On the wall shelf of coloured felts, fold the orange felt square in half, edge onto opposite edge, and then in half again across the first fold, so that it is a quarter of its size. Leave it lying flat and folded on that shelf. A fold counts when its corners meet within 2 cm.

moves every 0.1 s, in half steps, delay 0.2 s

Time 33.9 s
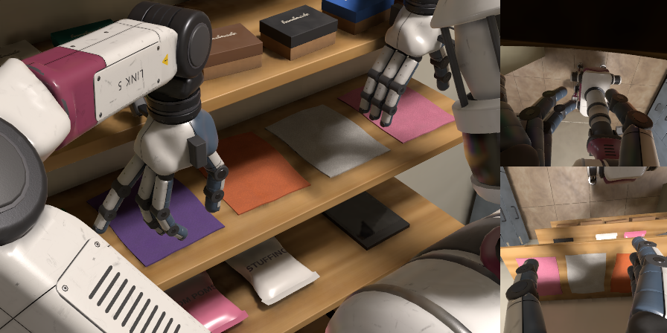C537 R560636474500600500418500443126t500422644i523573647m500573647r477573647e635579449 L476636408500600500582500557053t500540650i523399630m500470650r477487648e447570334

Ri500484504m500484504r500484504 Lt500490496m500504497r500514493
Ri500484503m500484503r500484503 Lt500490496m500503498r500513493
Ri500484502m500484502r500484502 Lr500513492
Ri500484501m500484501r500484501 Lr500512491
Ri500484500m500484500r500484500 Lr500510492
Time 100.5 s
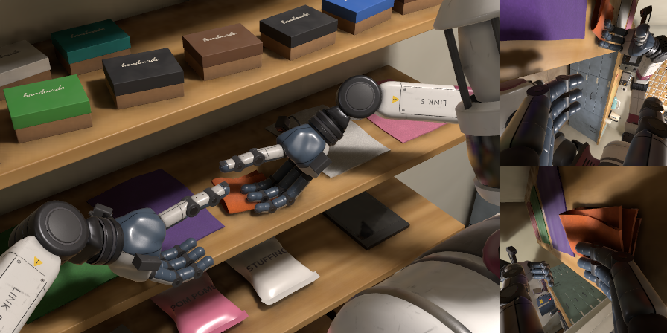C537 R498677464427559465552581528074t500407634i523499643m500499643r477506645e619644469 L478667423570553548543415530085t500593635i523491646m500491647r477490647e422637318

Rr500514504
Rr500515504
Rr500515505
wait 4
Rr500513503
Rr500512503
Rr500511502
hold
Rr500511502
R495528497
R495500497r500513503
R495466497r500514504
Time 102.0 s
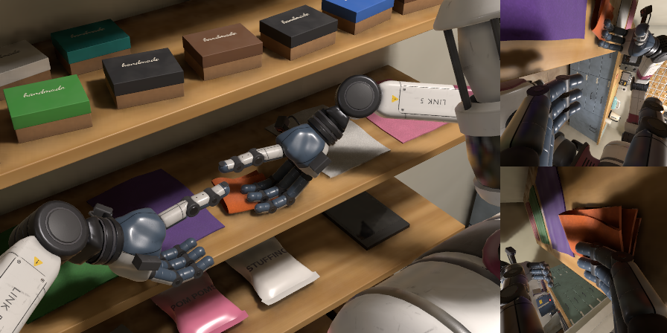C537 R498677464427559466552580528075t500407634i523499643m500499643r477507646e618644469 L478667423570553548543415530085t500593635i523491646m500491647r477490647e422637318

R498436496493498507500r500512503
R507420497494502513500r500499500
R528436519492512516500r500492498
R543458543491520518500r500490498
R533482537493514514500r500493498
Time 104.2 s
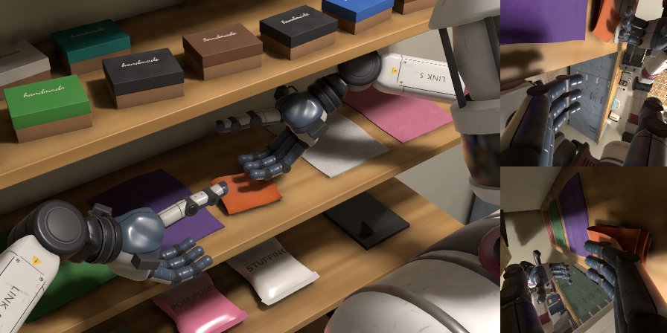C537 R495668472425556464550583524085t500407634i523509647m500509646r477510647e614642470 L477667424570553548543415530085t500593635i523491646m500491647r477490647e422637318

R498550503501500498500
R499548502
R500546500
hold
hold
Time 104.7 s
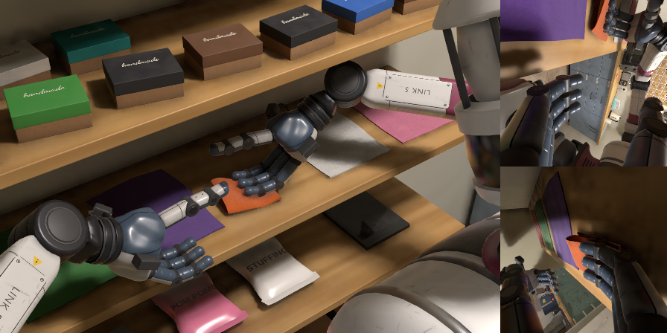C537 R495676473426558465551582526077t500407634i523501644m500502644r477502644e612644469 L478666423570553548543415530085t500593635i523491646m500491647r477490647e422637318

hold
hold
hold
hold
hold
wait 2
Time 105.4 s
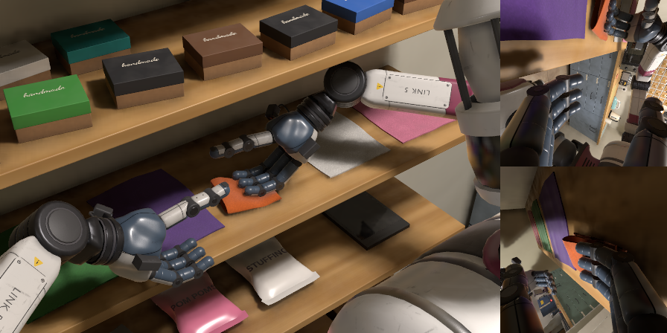C537 R495676473428559465553580527075t500407634i523499643m500500643r477500643e612644469 L478666423570553548543415530085t500593635i523491646m500491647r477490647e422637318

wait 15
R495530497
R495504497
R495472497
R498448496496500507500
R507438493
R528460473498500506500
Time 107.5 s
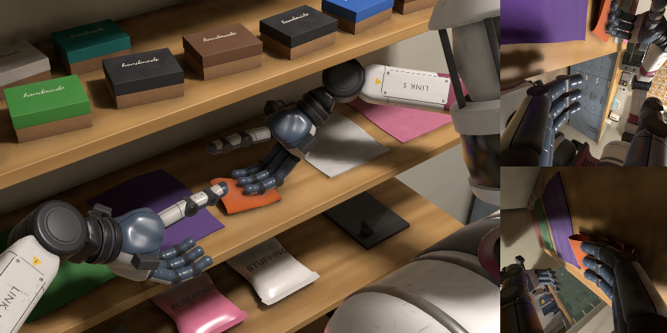C537 R494671473427558464552581526084t500407634i523508646m500508646r477508646e612641470 L477667424570553548543415530085t500593635i523491646m500491647r477490647e422637318

R543488457
R536520469498500499500
R515538488499498497500
R500548500
R496552502
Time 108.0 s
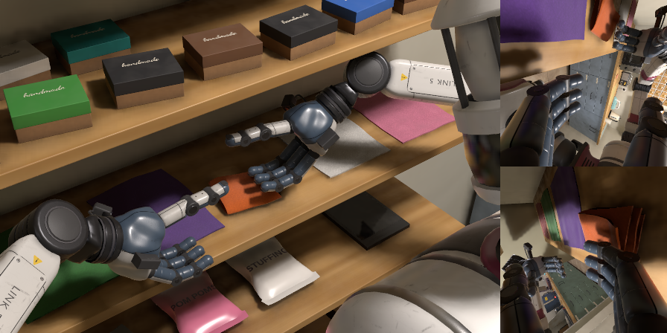C537 R501669466426557464551582525085t500407634i523509647m500509646r477510646e621641469 L477666424570553548543415530085t500593635i523491646m500491647r477490647e422637318

R498552503
R499550502
R498546499499500497500
hold
Rr500505502
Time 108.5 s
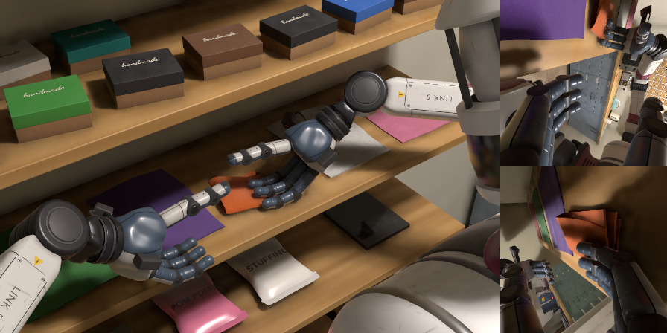C537 R501677467426558465551582527073t500407634i523497642m500497642r477506645e621644468 L478666423570553548543415530085t500593635i523491646m500491647r477490647e422637318

Ri500513505r500510504
Rr500513504
Rr500515505
hold
Rr500515504
Rr500515504
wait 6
Rr500514504
hold
hold
hold
Rr500513503
hold
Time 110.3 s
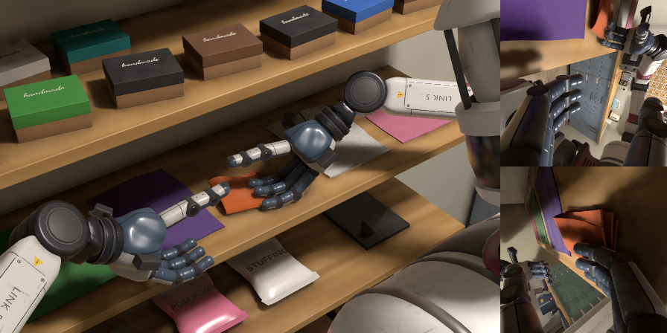C537 R501677467427559465552581527072t500407634i523496641m500496641r477507646e621643468 L478666423570553548543415530085t500593635i523491646m500491647r477490647e422637318

R492528497
R492500497r500513503e498510499
R495468497r500513503e500498500
R498446496497500505500r500510502
R504434498496502509500r500498499
R515438510493510514500r500493498
R520448523491520520500r500491498
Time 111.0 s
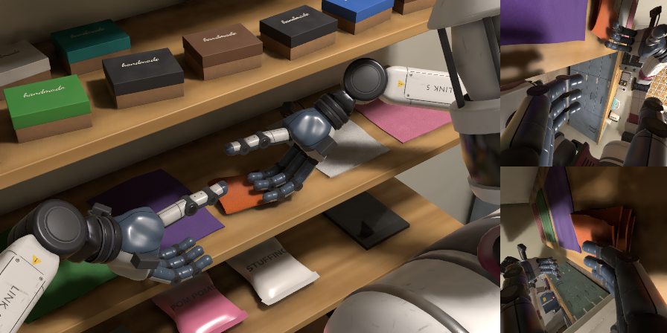C537 R501667466426556464551583525084t500407634i523508646m500509646r477519649e622641469 L477666424570553548543415530085t500593635i523491646m500491647r477490647e422637318

R517470518493516514500
R508488506
R500500500499500502500
hold
Rr500499500
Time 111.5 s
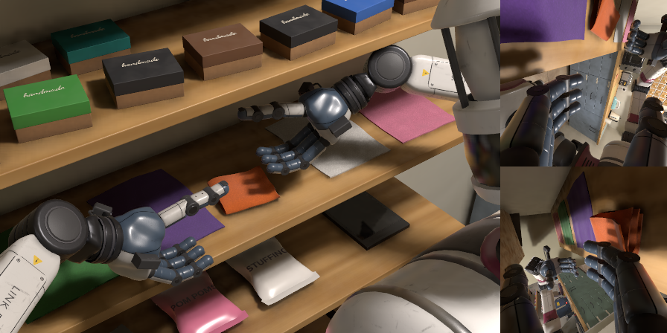C537 R504659470418548469545588517085t500407634i523509646m500509646r477510647e629640467 L477667424570553548543415530085t500593635i523491646m500491647r477490647e422637318

R503500499500502500500
R523502494500512500500
R547504491500520500500
R561502488500524500500
R559502487499526497500
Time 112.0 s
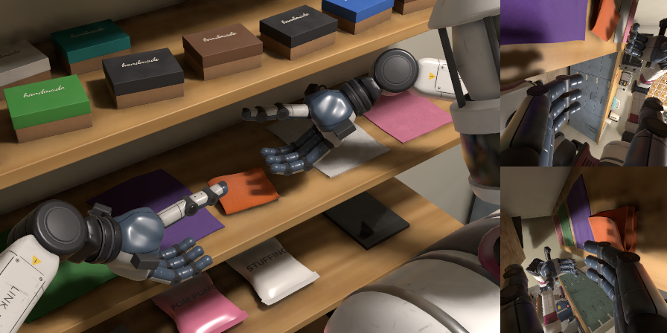C537 R509660469415547476545588513085t500407634i523509646m500509646r477510647e636639465 L477667424570553548543415530085t500593635i523491646m500491647r477490647e422637318

R546504490499522497500
R532502492500514500500
R518502495500506500500
hold
R500502500
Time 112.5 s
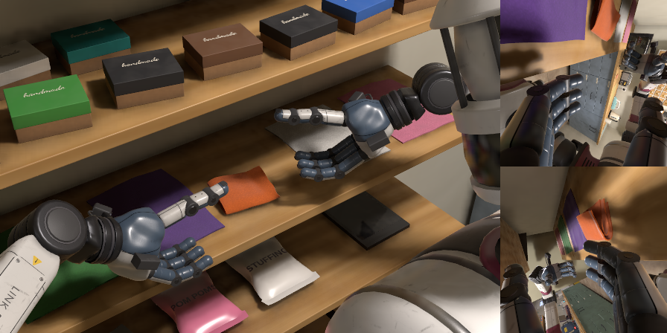C537 R520660467413548490548588505085t500407634i523509646m500509646r477510647e649635460 L477667424570553548543415530085t500593635i523491646m500491647r477490647e422637318

hold
R493500500500498500500
R456502494501488498500
R416504489499476497500
R394508486501470496500
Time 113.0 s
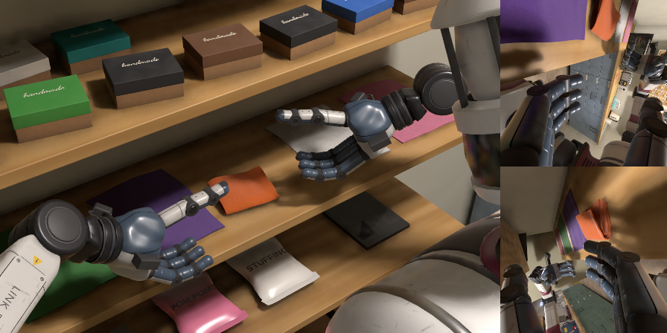C537 R516660466413548487548588507085t500407634i523509646m500509646r477510647e645635462 L477667424570553548543415530085t500593635i523491646m500491647r477490647e422637318

R393510484501468496500
R399520478504468491500
R410536473506472487500
R443544481505482489500
R480546494504494493500
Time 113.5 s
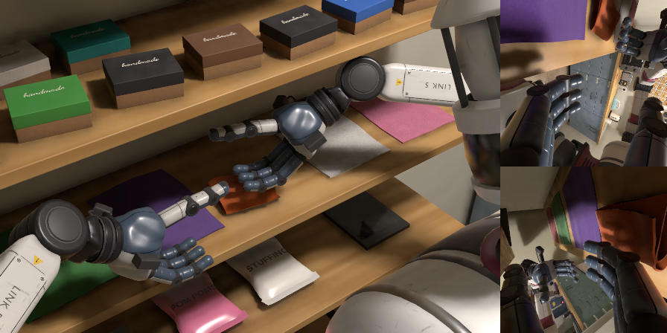C537 R490665460424555464550584523085t500407634i523509646m500509646r477509647e612639470 L477667424570553548543415530085t500593635i523491646m500491647r477490647e422637318

R501544503e495524497
R502544504
R498548503
R499548502
R500542500
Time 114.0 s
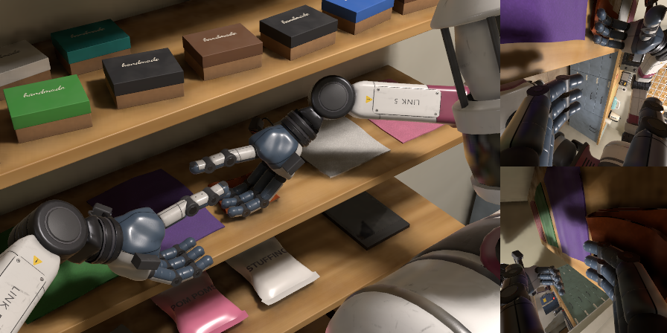C537 R487676460427557463551582526080t500407634i523506645m500504645r477509647e608644469 L477667424570553548543415530085t500593635i523491646m500491647r477490647e422637318

R497536498r500502500
Rr500508502
Rr500512503
Rr500513504
Rr500514504
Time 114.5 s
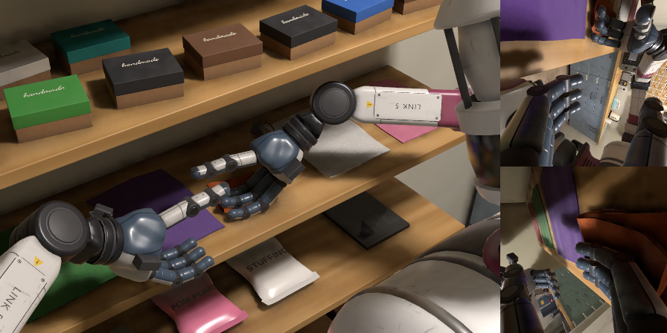C537 R488677460427558465552581527072t500407634i523498642m500497641r477505645e608644469 L478667423570553548543415530085t500593635i523491646m500491647r477490647e422637318

Rr500515505
R497532498
Rr500515505
Rr500515504
hold
Rr500514504
hold
hold
Rr500513503
hold
Rr500512503
hold
Rr500513503
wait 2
R497526498r500514504
R497500498r500515504
R497468498
R499442497495500504500r500514504
R508428498496502507500r500501500
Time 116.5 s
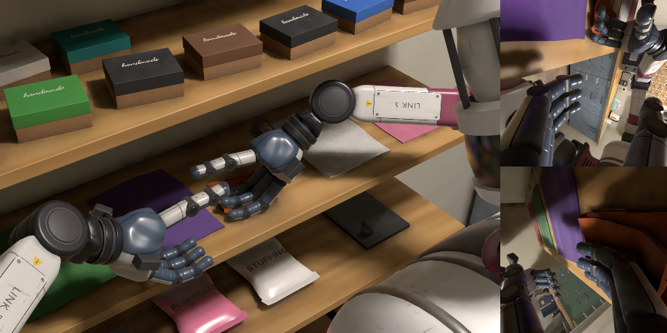C537 R487676460428559464553581527077t500407634i523503644m500502644r477513648e608643470 L477667424570553548543415530085t500593635i523491646m500491647r477490647e422637318

R537440506495510511500r500493498
R565458517496520514500r500489497
R585478521495526511500
R590490517497526508500
R589498514498526503500
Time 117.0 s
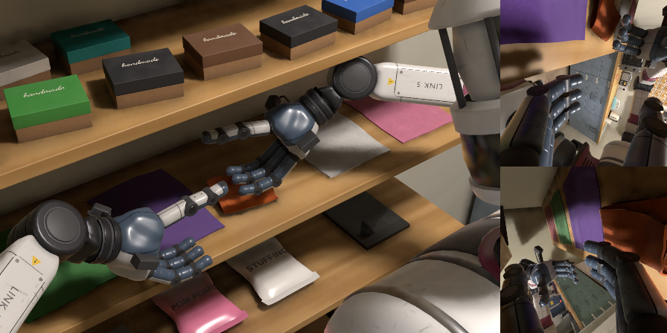C537 R496661462420552470548586519085t500407634i523509646m500509646r477513648e625638468 L477667424570553548543415530085t500593635i523491646m500491647r477490647e422637318

R585500514499526502500
R572500512499520502500
R550500507499514502500
R525500505
hold
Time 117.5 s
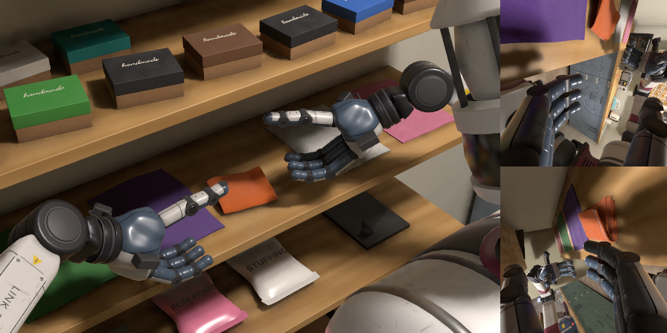C537 R518660466413549488548587507085t500407634i523509646m500509646r477510647e648634460 L477667424570553548543415530085t500593635i523491646m500491647r477490647e422637318

R500502500
hold
R494502501
R463504504499492497500
R430508508501482496500
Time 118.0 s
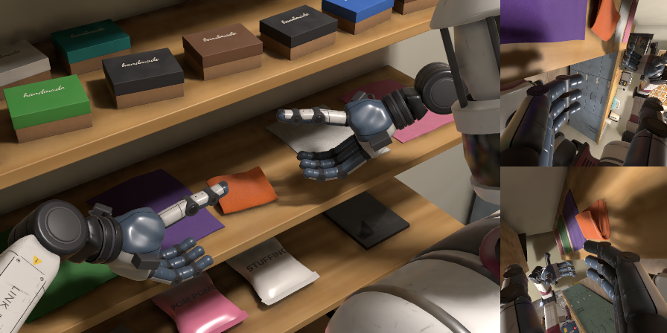C537 R519660467413548490548587506085t500407634i523509646m500509646r477510647e648634460 L477667424570553548543415530085t500593635i523491646m500491647r477490647e422637318

R412510509502476494500e398522540
R413514507502476494500
R417522502503476492500
R423528499504480491500
R449538497504488491500
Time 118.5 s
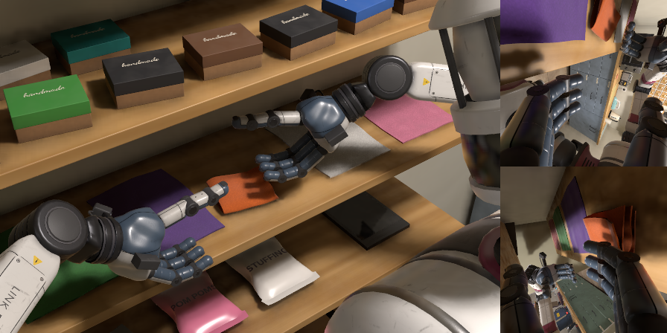C537 R499663468420553473551585517085t500407634i523509646m500509646r477510647e623639469 L477667424570553548543415530085t500593635i523491646m500491647r477490647e422637318

R479544498
R497548501502500497500
R499548504501502498500
R498550503
R500548500
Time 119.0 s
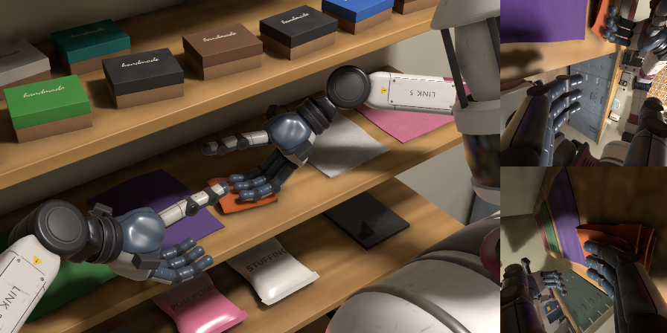C537 R492675468424558470554582521085t500407634i523508646m500509646r477510647e614643469 L477667424570553548543415530085t500593635i523491646m500491647r477490647e422637318

R500546500
R498544499
R497540498r500507502
hold
hold
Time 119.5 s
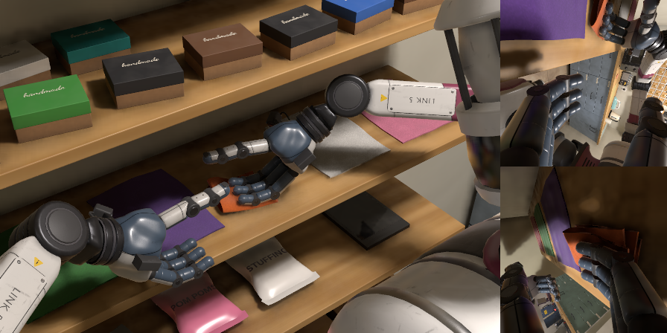C537 R493677468425560472555580523076t500407634i523499643m500500643r477501644e614642469 L478667423570553548543415530085t500593635i523491646m500491647r477490647e422637318

hold
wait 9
R497532498
R497504498
R497472498
R497448498494500508500
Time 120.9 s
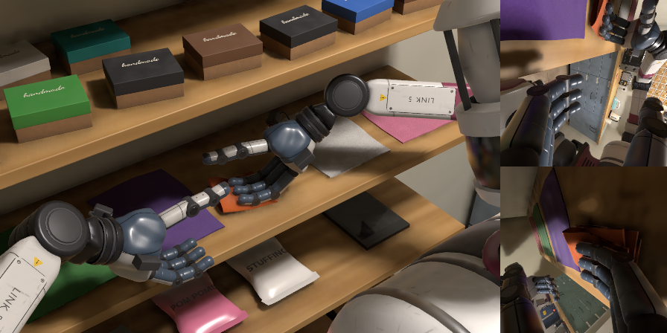C537 R493676468425560472556580523076t500407634i523499643m500500643r477501644e614642470 L477667423570553548543415530085t500593635i523491646m500491647r477490647e422637318

R497436498496500509500
R471454493497500508500
R441478491497500505500
R427500490499500502500
R437514489501500498500
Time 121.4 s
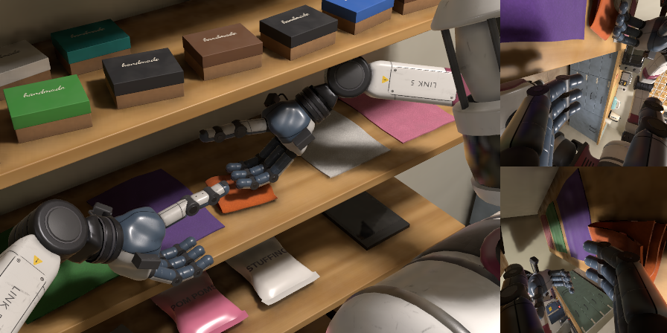C537 R488665467423556470552583520085t500407634i523509646m500509646r477509646e609639470 L477666424570553548543415530085t500593635i523491646m500491647r477490647e422637318

R464528493502500497500
R487538498502500497500
R498546503
R499548504
R499552502
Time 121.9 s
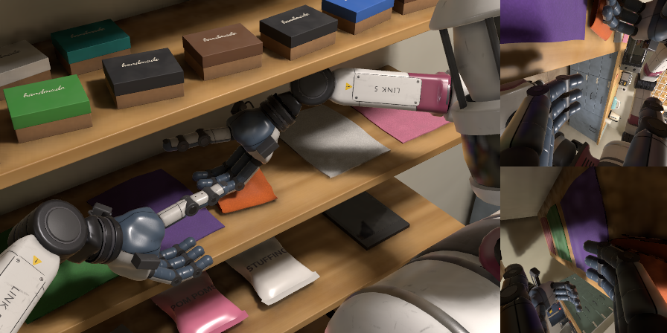C537 R477671466424558470554582521085t500407634i523509646m500509646r477509646e600641470 L477667424570553548543415530085t500593635i523491646m500491647r477490647e422637318

R500550500
R500548500
hold
hold
hold
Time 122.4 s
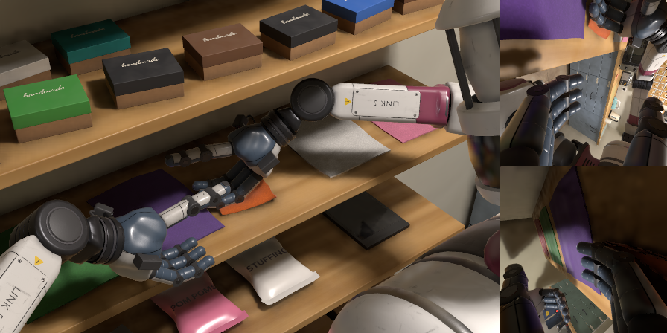C537 R478677466424558471554581522077t500407634i523499643m500502644r477501644e600643469 L478666423570553548543415530085t500593635i523491646m500491647r477490647e422637318

hold
hold
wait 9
R494532498
R494504498
R494472498
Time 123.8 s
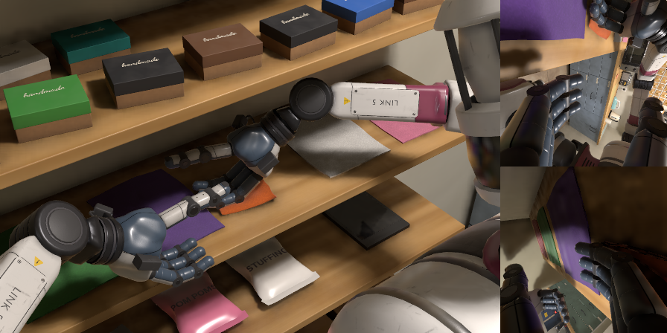C537 R478677466425559471555580523077t500407634i523498643m500501644r477500643e599642469 L478666423570553548543415530085t500593635i523491646m500491647r477490647e422637318

R497448498496500507500
R507434497496502509500
R538444501495504511500
R567462509494510513500
R585478509495514511500
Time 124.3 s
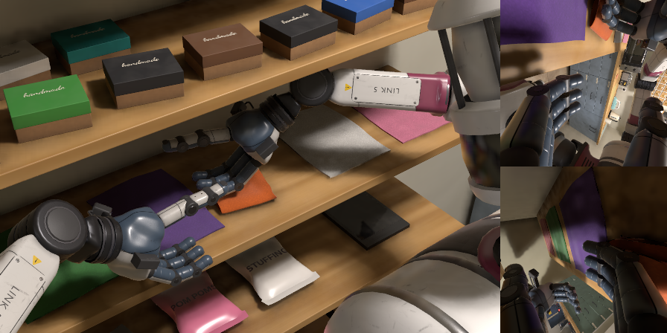C537 R478666466423556471552583520085t500407634i523509646m500509646r477509646e604638470 L477666424570553548543415530085t500593635i523491646m500491647r477490647e422637318

R591486501497514508500e604502488
R592494496498514503500
R590498498499516502500
R590500498499516502500
R587500496499514502500
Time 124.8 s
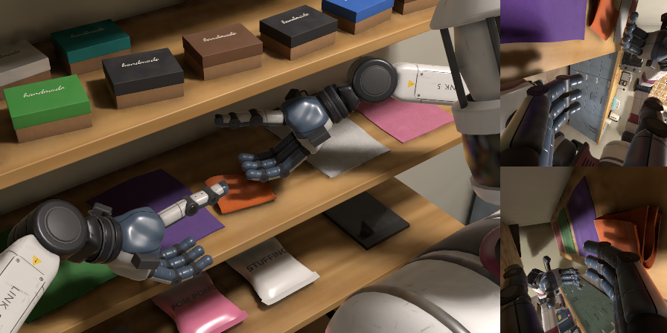C537 R501661467416550480548587511085t500407634i523509646m500509646r477509646e631637467 L477667424570553548543415530085t500593635i523491646m500491647r477490647e422637318

R570500496500512500500
R552500499500508500500
R526500501
R509502501498502499500
hold
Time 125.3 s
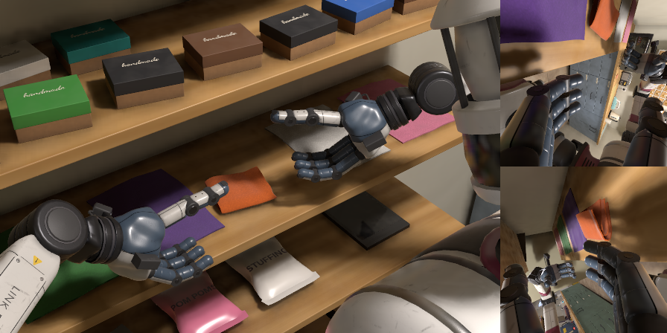C537 R520660467413549490548587506085t500407634i523509646m500509646r477509646e649634460 L477667424570553548543415530085t500593635i523491646m500491647r477490647e422637318

hold
R520496499500502500500t500509506i500520502m500519502r500519502 L502490489501500498500t500491506i500481502m500481502r500481502
R540492498500506500500t500530511i500538501m500538501r500538501 L502478479t500470511i500462501m500462501r500462501
R550490497500508500500t500526510i500550500m500550500r500550500 L502472472504500498500t500474510i500450500m500450500r500450500
R550490497500508500500t500514506i500548498m500548498r500548498 L501472474504500498500t500486506i500452498m500452498r500456499
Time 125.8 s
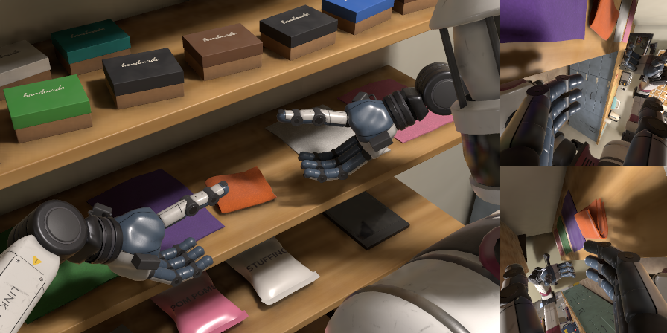C537 R523660467413549492549587505089t500409636i523517648m500516648r477517648e653633457 L477665423571552548543415530089t500591637i523483648m500483648r477483648e422636315

R547492498500508500500t500500502i500535498m500535498r500535498 L495476475502500497500t500501501i500465498m500465498r500469498
R547490498500506500500t500495500 L491478474502500497500m500481498
R550490497500506500500t500498501 L486480471503500495500t500502500r500490498
R547490498500508500500t500498500 L483482472t500502500
R537492498500506500500 L486488478502500497500t500501500
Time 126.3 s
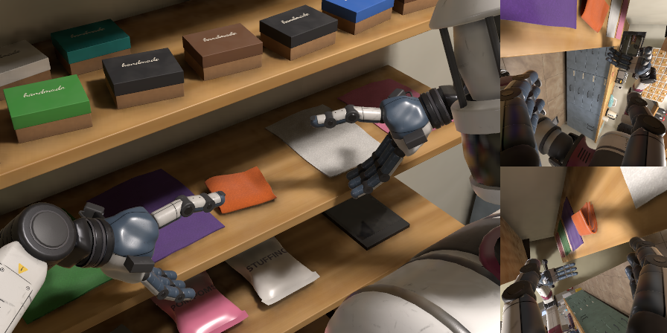C537 R536657466413549498549587501126t500426645i523574647m500574647r477574647e665630448 L476658415571549550541413528126t500575645i523426647m500427647r477431648e422634307

R527494499500504500500 L490490486
R514498500 L494496494
hold
hold
hold
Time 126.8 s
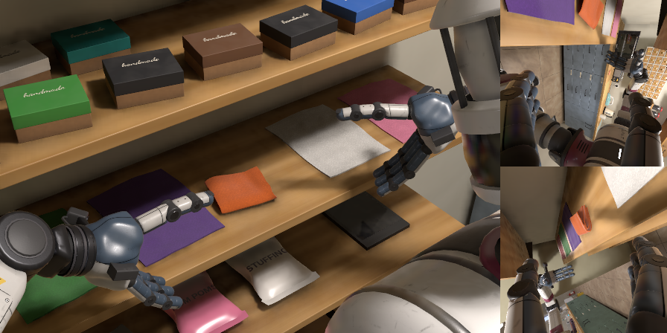C537 R543655466413549502549587499126t500424645i523574647m500574647r477574647e671629443 L474655411572547551539412527126t500576645i523426647m500427647r477427646e423634303

L500500500
hold
hold
hold
hold
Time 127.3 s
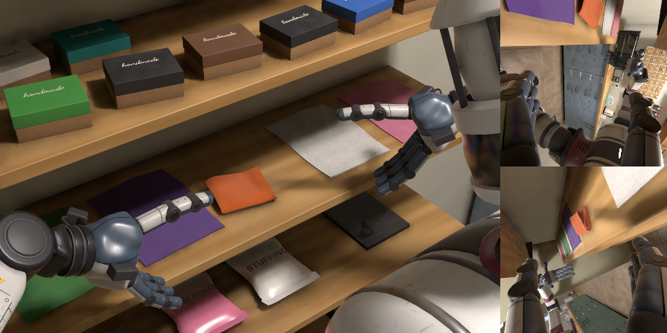C537 R543655466413549502549587499126t500424645i523574647m500574647r477574647e670629443 L473656411572547551539412527126t500576645i523426647m500427647r477427646e423634303

hold
hold
hold
hold
hold
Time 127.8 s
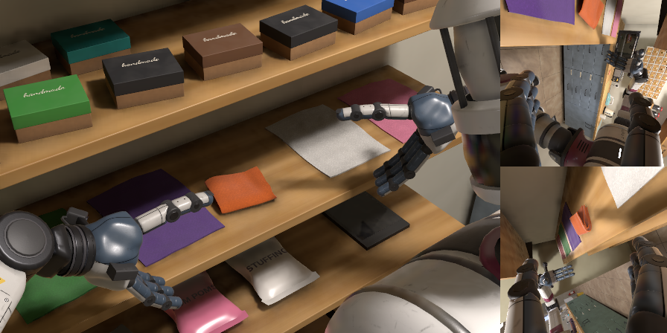C537 R543655466413549502549587499126t500424645i523574647m500574647r477574647e670629443 L473656411572547551539412527126t500576645i523426647m500427647r477427646e423634303

done
